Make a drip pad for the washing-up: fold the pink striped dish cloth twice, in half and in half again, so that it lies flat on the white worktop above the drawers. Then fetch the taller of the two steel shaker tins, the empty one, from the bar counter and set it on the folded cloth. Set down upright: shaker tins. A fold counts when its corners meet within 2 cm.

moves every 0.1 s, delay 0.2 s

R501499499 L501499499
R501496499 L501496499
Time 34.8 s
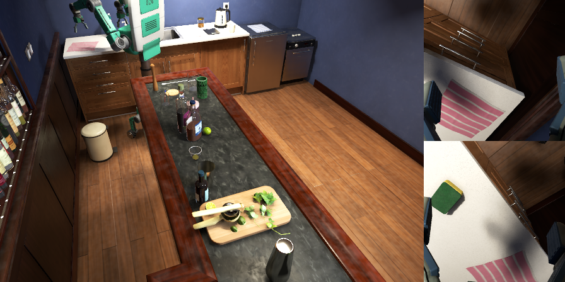C538 R261724999500600500452500413116e336631999 L180713954500600500452500412116e247644903

R501489499e497492501 L501488499e497493502
R501480499e497483501 L501480499e497484502
R501475499e497477502 L501474499e497479502
R502477499e496479502 L502477499e497480502
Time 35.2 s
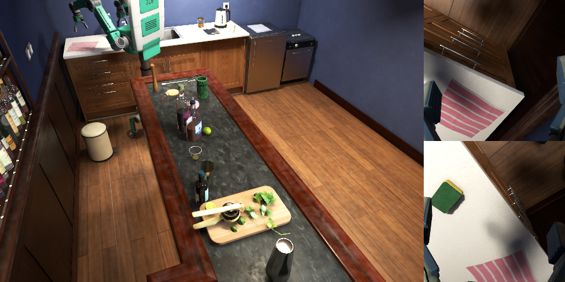C538 R261718999500600500452500413116e337628999 L180708954500600500452500412116e248641903

R501482500e496483502 L501482499e497484502
Re496491502 Le497492502
hold
R501499499
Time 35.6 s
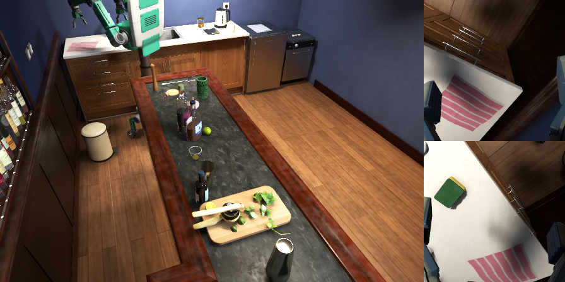C538 R261713999500600500452500413116e336620999 L180702954500600500452500412116e247633903

hold
R501497499
hold
B505503494
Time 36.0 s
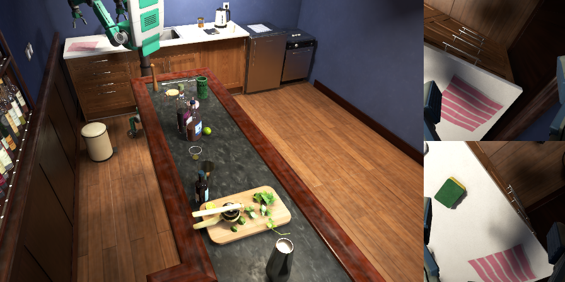C538 R261713999500600500452500413116e336620999 L180703954500600500452500412116e247633903

B514508484
B525513473
L496501499 B535518462
B544523452
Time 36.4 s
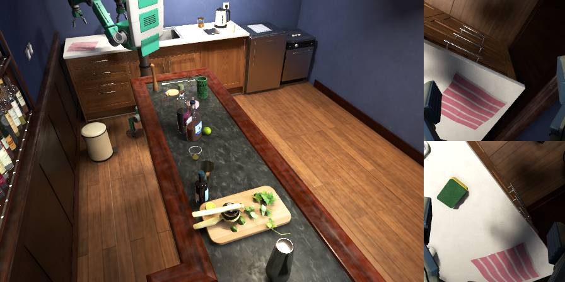C538 R260713999500600500447500415116e334620999 L175702963500600500447500415116e241633907

B552526444
B557528438
B562530434
B564530431
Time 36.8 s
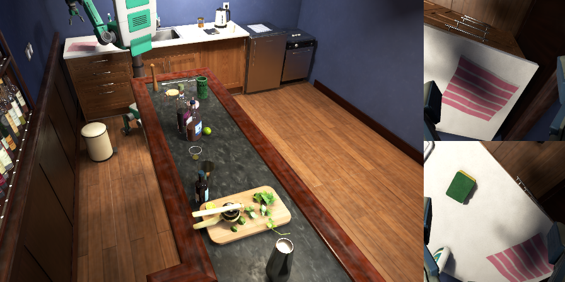C538 R252713999500600500434500425116e323621999 L157702989500600500434500425116e215633922

B564530431
B561529433
B557528438
B552525444
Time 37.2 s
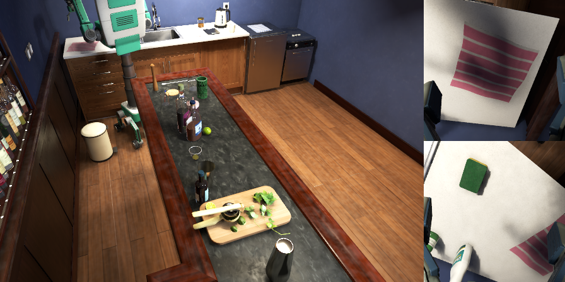C538 R246713999500600500421500439116e311620999 L142703999500600500421500439116e187633947

B544522452
B534518462
B525513473
B514508484
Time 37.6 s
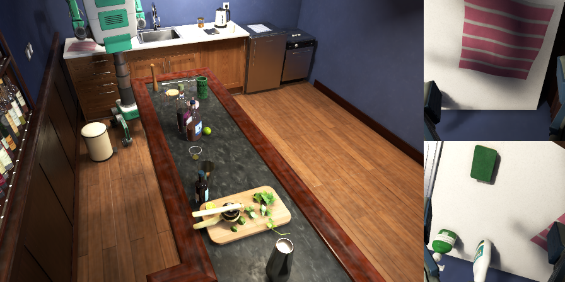C538 R244713999500600500414500450116e303620999 L137703999500600499414500450116e171633968

hold
hold
hold
hold
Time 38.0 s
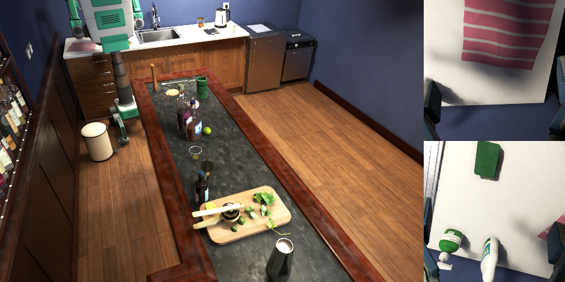C538 R245713999500600500413500451116e301620999 L137702999500600500413500451116e168633973

hold
hold
hold
hold
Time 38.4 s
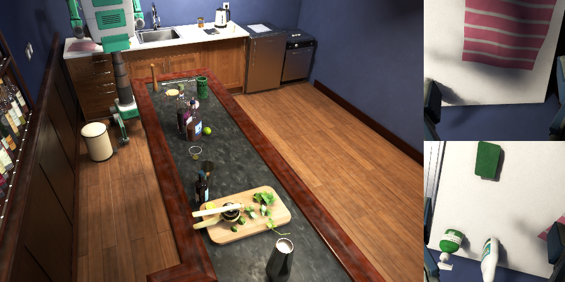C538 R245713999500600500413500451116e301620999 L137703999500600500413500451116e167633973

hold
hold
hold
Re509503514
Re521507527
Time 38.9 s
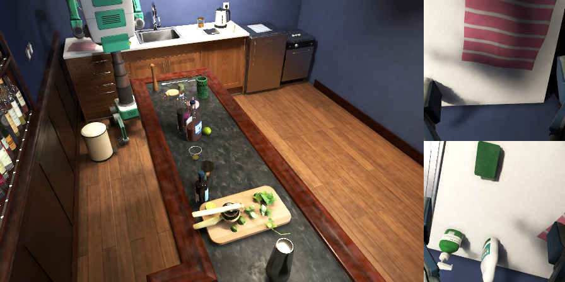C538 R245713999500600500413500451116e300620999 L137702999500600500413500451116e167633973

R501499499e527510534
Re526513535
Re525516536
Re524519536
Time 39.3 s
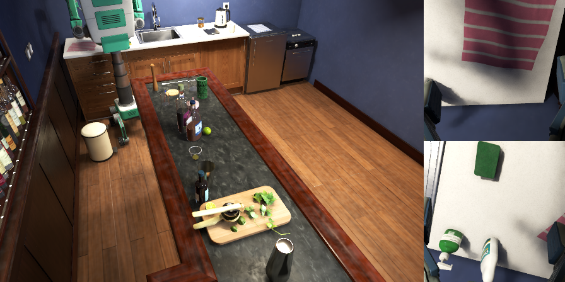C538 R245713999500600500413500451116e311624999 L137702999500600500413500451116e167633973

Re522522536
Re520524536
Re518527536
Re515529535
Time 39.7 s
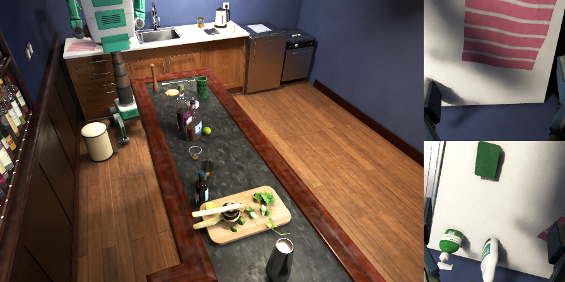C538 R245713999500600500413500451116e321632999 L137702999500600500413500451116e167633973

Re513531534
Re510532533
Re508534531
Re505535529
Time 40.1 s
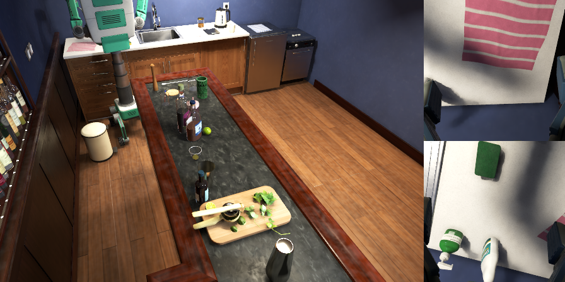C538 R245713999500600500413500451116e327643999 L137702999500600500413500451116e167633973

R499499498500500500460e502535527 L499499498500500500460
R492504494500497500460e493525520 L496505494500505500460
R483510487500492500460e481512512 L492513489500512500460
R470518479500487500460e468504508 L486522484500520500500
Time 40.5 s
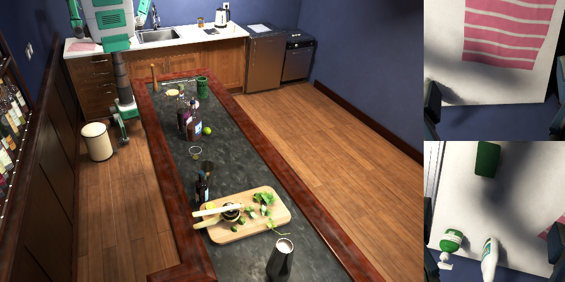C538 R244713999500600500413500450115e329656999 L137703999500600500412500453116e167633972

R461523474500484500460e459504507 L482528480501525500500
R456527471500482500460e452507507 L479533477501529500460
R454528470501481500460e449509505 L479534476500531500460
R454529470501481500471e447511503 L480534477500532500460
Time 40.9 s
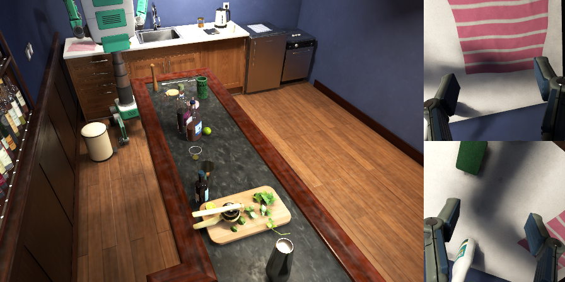C538 R230723999500600500426500433056e313658999 L131715999500600500401500485068e158633968

R455530470500481500500e446514500 L481535477500532500500
R455529471500480501500e446517498 L480535476500532500500
R455529470500480501500e447519495 L480536476500532500500
R455529471500480501500e447521492 L480535477501532501500
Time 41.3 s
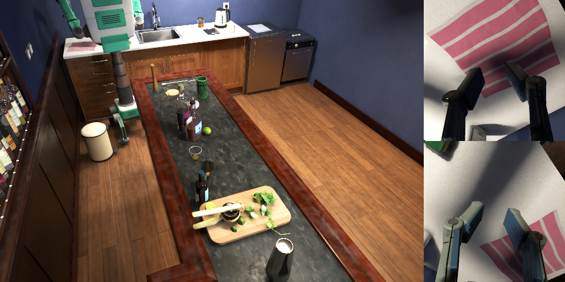C538 R211735999501600500447501415027e291662999 L122730999500600500405500530028e145636962

R456530471500480501500e447524489 L481535477501532501500
R455529471501480501500e449526486 L481534477500532501500
R456530471501480501500e450528482 L481534478500531500500
R456529471500480501500e452529479 L482534478500531500500
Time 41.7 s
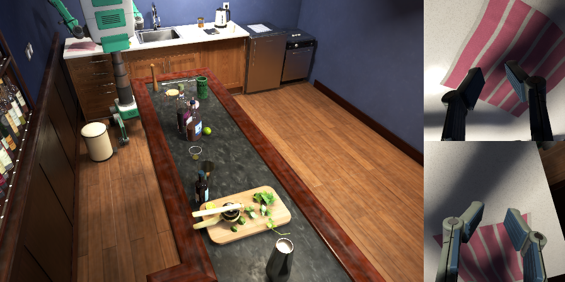C538 R192748999501600501472501404027e269671999 L113745999500600501428499569028e132642957

R457529472500481501500e455534478 L482534478500531501500
R458529473500482501500e457538476 L483534479501531501500
R462531475501482501500e462537474 L484535480500528501500
R471532482501486501500e470531476 L488535485500521501500
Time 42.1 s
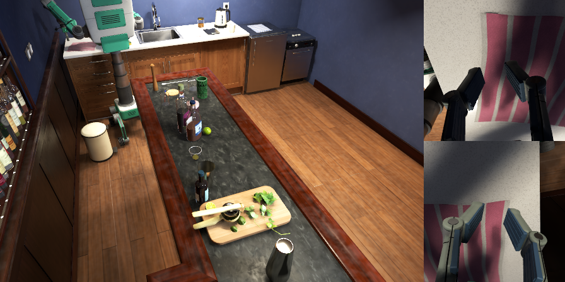C538 R174761999501600501499501400027e251684999 L105760999500600501465499593028e121651952

R483533489501492501500e480527483 L494535490500513500500
R493529496500496502500e489523492 L499529495500507500500
R500523500 L501522499
R502513501 L502512500
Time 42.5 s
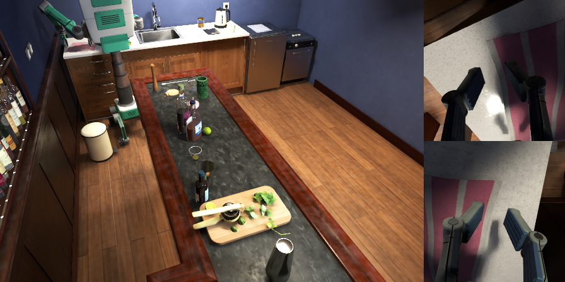C538 R164776999500600501514501401027e242695999 L101776999501600501487499599028e114660953

L502504499
R502499500
hold
hold
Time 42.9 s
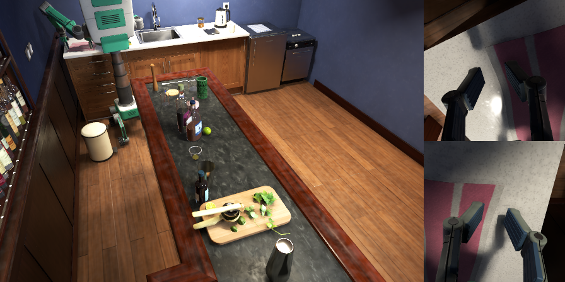C538 R165778999500600501514501401027e241697999 L101778999500600501487499599028e114662954

hold
L502497500
R502497499 L503496500
hold
hold
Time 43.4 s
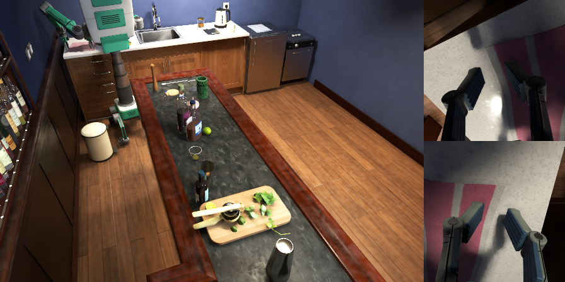C538 R165778999500600501514501401027e241697999 L101778999500600501486499599028e114662954

L501498499
hold
R502500500 L501500499
R503504500 L500504500
R504509500500501500500 L499509500
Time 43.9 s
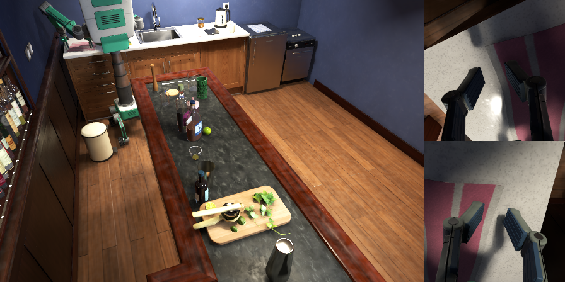C538 R165778999500600501514501401027e241697999 L101778999500600501486499599028e114662954

R503512500 L499512501501500501500
R502512500 L501513500
R502510500501500500500 L502509500
R502506500 L501505499
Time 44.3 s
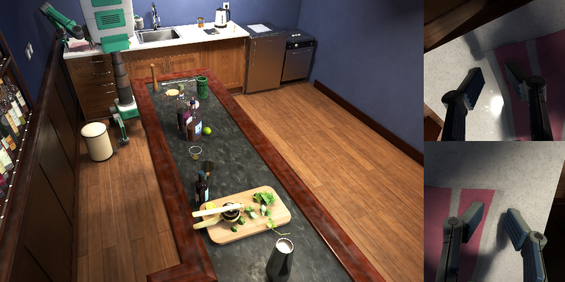C538 R165783999500600501513501401027e241699999 L101783999500600502486498599028e114665957

R502502499 L501502499
R502500500500500500500
hold
hold
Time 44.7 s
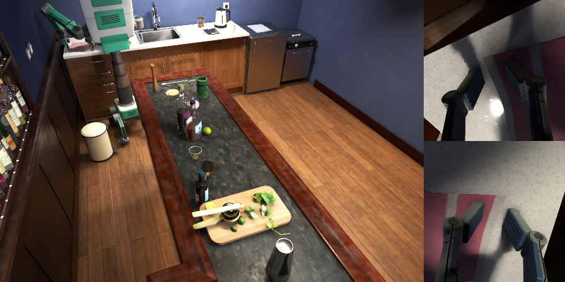C538 R165785999500600502513502401027e241700999 L100785999500600502486498599028e113666958

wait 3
R502500500 L502500500
R502501500 L502501500
hold
L501501499
R501502499 L501502499
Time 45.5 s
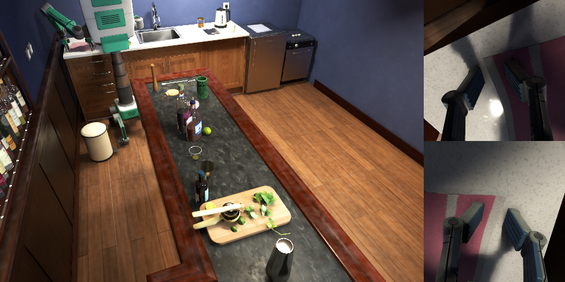C538 R165785999500600502513502401027e241700999 L101785999499600502486498599028e113666958

hold
R502501499500500500492 L501502499499501500491
R502501500 L501502500
R501502501499500500486 L501502501500500500485
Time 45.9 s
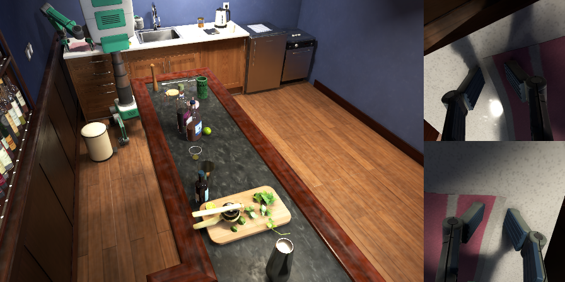C538 R165785999500600502513502401027e240700999 L101785999499600502487498599028e113666958

R501502502 L501501502500500500500
R501501501499500500491 L501501501499500500494
R501501501500500500494 L501501501
R501501501500500500495 L501502501500500500495
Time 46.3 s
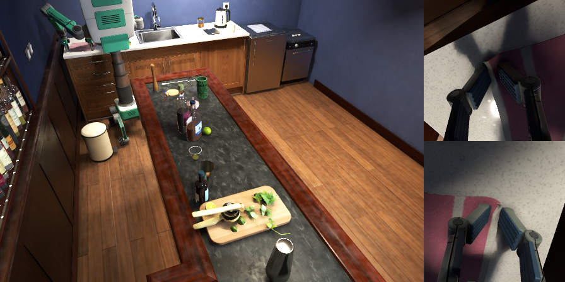C538 R165785999500600502513502401009e241700999 L100785999499600502487498599006e113667958

R501502502 L501502502
R501502502 L501502502
R501502503 L501502503
R501502504 L500502503
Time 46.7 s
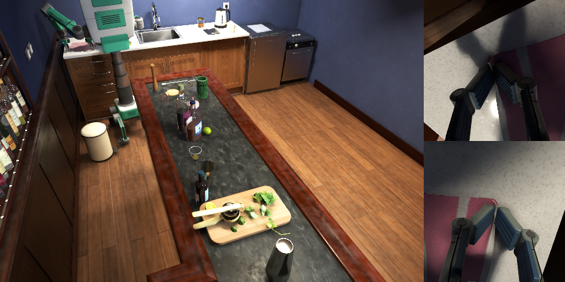C538 R165785999500600502513502401004e241701999 L100785999499600502487498599003e113667959

R501502505500500500490 L500502503
R501502505 L501502503
hold
hold
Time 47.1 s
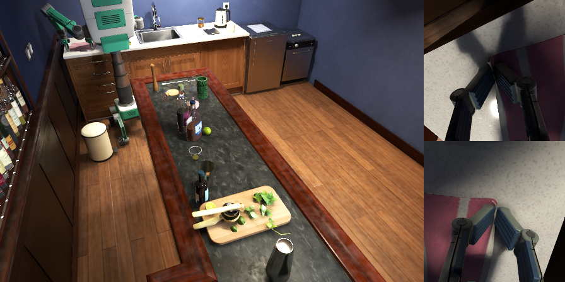C538 R165785999500600502513502401004e241701999 L100785999499600502487498599003e113667959

hold
hold
R510501505499498500500 L510500501499498500500
R519498510499496500500 L520498501499496500500
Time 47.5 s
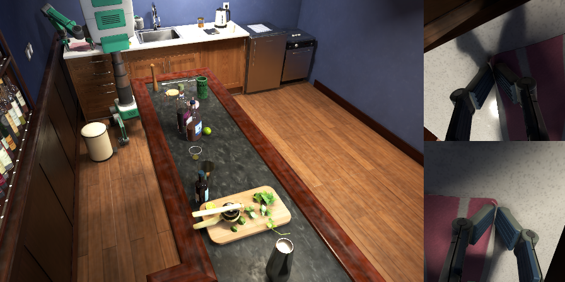C538 R165785999500600502513502401004e241701999 L100785999499600502487498599003e113667960

R529495515499494500500 L533495501499494500500
R536493518499492500500e524491525 L541492501499492499500
R540490519499491500500e528492527 L545489500499492500500
R541489519499491499500e531491526 L546489500499491500500
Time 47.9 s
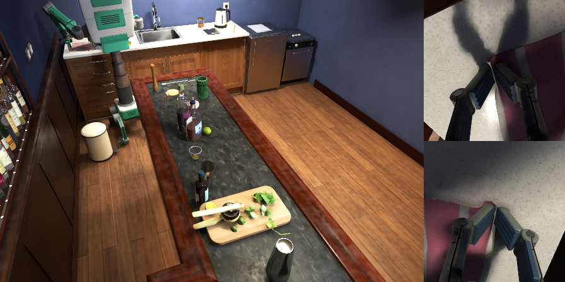C538 R177784999500600501522501403003e249696999 L113784999500600501478499597003e119662964

R540488519499491499500e531489523 L546489501499491499500
R539489519499491499500e533490522 L546489501499491499500
R539489519499492499500e533491520 L545489501500492499500
R539489518500492499500e534491518 L546489501500492500500
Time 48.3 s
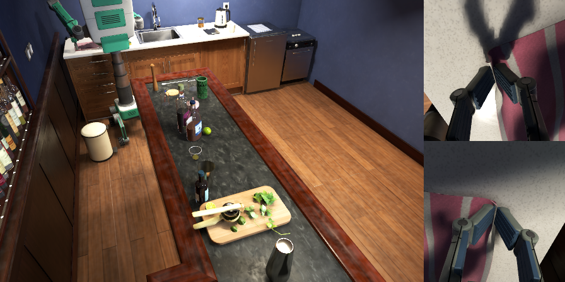C538 R191780999500600500533500406003e263691999 L129780999500600500467500594003e131654971

R539489518500492500500e534491516 L546488502500492500500
R539489517500493500500e536491515 L546488502500493500500
R538488517500493500500e537490513 L545487502500493499500
R538487515500493499500e536492511 L545487501500493499500
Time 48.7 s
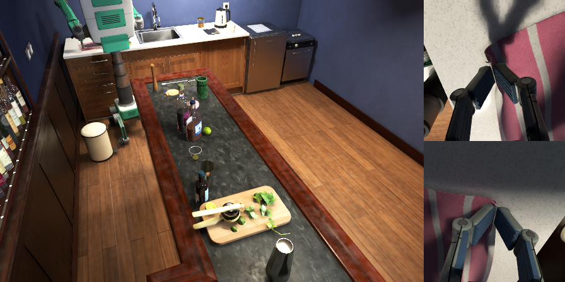C538 R206776999499600500543500410003e278686999 L148776999500600500457500590003e145647977

R536483511500493499500e537490509 L543483498500493499500
R535479505500494499500e535488506 L540479494500495500500
R531473496500496499500e530485502 L535473487500496500500
R526469489500497499500 L530469483500497499500
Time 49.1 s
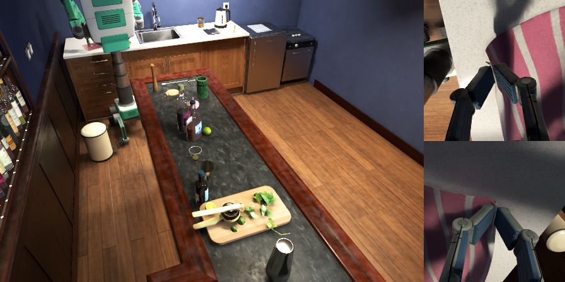C538 R223769999500600500552500415003e294681999 L167769999500600500448500586003e158640978

R520467483 L522467480
R515468480 L516468479
R511471480e509484495 L511471480
R509475483e508489497 L509476483499500500500
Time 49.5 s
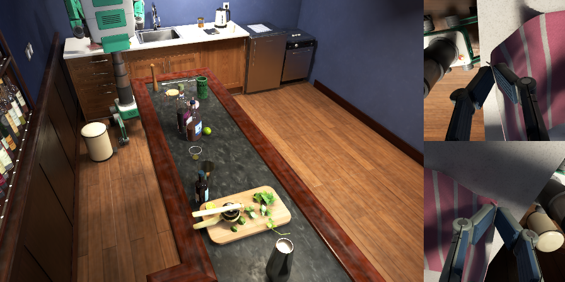C538 R231756999500600500554500416003e302673999 L176756999500600500446500584003e164631967

R507481487 L507481487
R505486491 L505486491
R503492495 L503492495
R501496497
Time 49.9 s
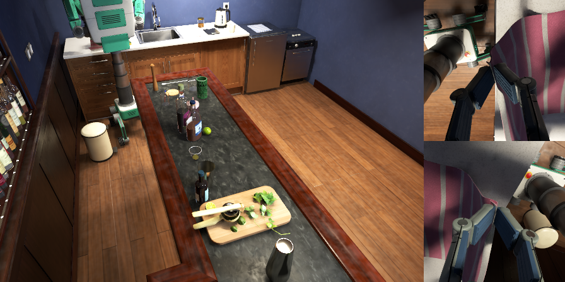C538 R233749999500600500554500416003e305668999 L178749999500600500446500584003e165626958

L500499499
hold
hold
hold
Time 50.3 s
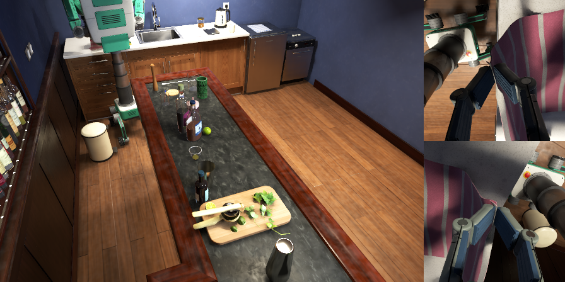C538 R234749999501600500554499416003e305668999 L179749999500600499446501584003e165625957

R500499498 L499499498
R499499498
hold
hold
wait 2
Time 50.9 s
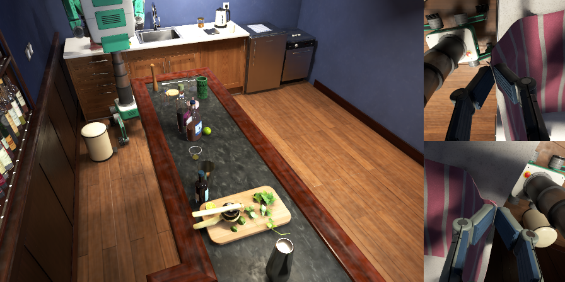C538 R233749999501600500554499416003e305668999 L178749999500600499446501584003e165625957

hold
R495501507498500499500 L495501506499500499500
R488504516497500498500 L489504515497499498500
R480507526495499497500e490519507 L481507525495499496500
R476510532494499496500e486523507 L477510531493499496500
R475515535492499495500e482527507 L476515533492499495500
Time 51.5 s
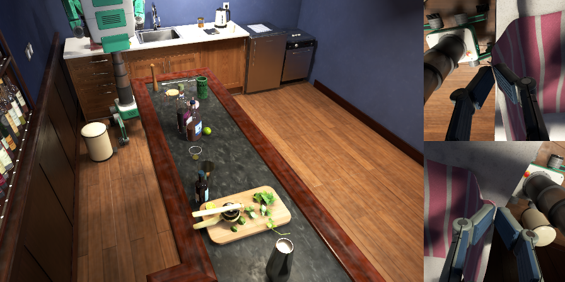C538 R229751999503600495554494416003e303671999 L174750999503600496446505584003e158630962

R476520534491500495500e477528506 L477520532492499495500
R478525531491500494500e474531505 L479526530491500494500
R481529528491500494500e472534503 L481530527491500494500
R484531523491500494500 L485531523491500494500
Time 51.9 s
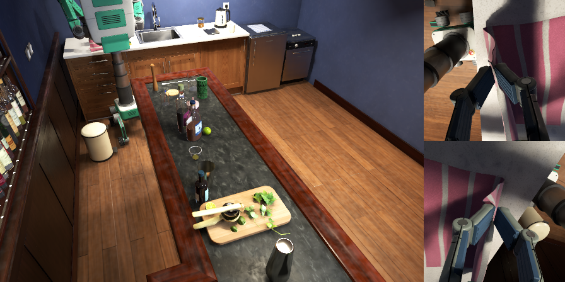C538 R220757999510598484554481418003e294683999 L166757999510598485446518582003e146644975

R487528518492500495500 L488527518492500494500
R491523514494500496500 L491522514494500495500
R494517510496500497500 L493517510496500497500
R497509505 L496509505498500499500
